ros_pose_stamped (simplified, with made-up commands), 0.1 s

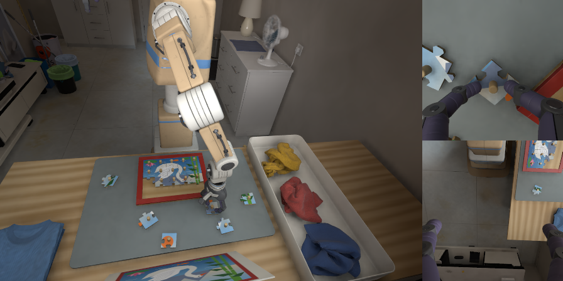R 279 54 616, 0 0 -100, 0 100 0, 126, tips 0 -74 146, 0 74 147. L -106 545 38, 0 0 -100, 66 -75 0, 28, tips 0 23 146, 0 -22 147. Base. Camera 59 970 805, -21 -71 -68, -98 19 10
right_pose: {position: {x: 0.2788, y: 0.0538, z: 0.6158}, orientation: {x: 0.000, y: -1.000, z: 0.001, w: 0.001}}
right_gripper: {position: 0.1261}
right_thumb: {thumb_x: 0.0000, thumb_y: -0.0744, thumb_z: 0.1461}
right_index: {index_x: 0.0000, index_y: 0.0736, index_z: 0.1467}
left_pose: {position: {x: -0.1058, y: 0.5450, z: 0.0379}, orientation: {x: 0.936, y: 0.352, z: 0.000, w: 0.001}}
left_gripper: {position: 0.0281}
left_thumb: {thumb_x: 0.0000, thumb_y: 0.0227, thumb_z: 0.1460}
left_index: {index_x: 0.0000, index_y: -0.0220, index_z: 0.1465}
base: {forward: 0.0000, left: 0.0000, turn_left: 0.000}

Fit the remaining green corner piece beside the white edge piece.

right_pose: {position: {x: 0.2791, y: 0.0538, z: 0.6157}, orientation: {x: 0.000, y: -1.000, z: 0.001, w: 0.000}}
left_pose: {position: {x: -0.1062, y: 0.5441, z: 0.0369}, orientation: {x: 0.936, y: 0.352, z: 0.000, w: 0.001}}
left_gripper: {position: 0.0258}
left_thumb: {thumb_x: 0.0000, thumb_y: 0.0202, thumb_z: 0.1460}
left_index: {index_x: 0.0000, index_y: -0.0194, index_z: 0.1465}
